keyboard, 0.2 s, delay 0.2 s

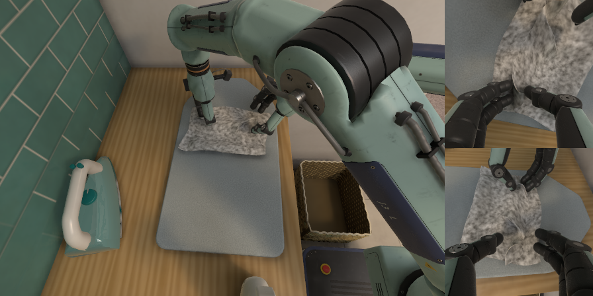R 83 546 430, -53 84 13, 17 -5 98, 60, tips 0 -42 176, 15 40 178, -15 41 178. L -76 559 452, 1 100 -5, 28 -5 -96, 20, tips 0 21 175, 15 -22 177, -15 -22 177. Camera 604, -4 86 51, 100 5 0

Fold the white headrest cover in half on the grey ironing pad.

L> r2 z9
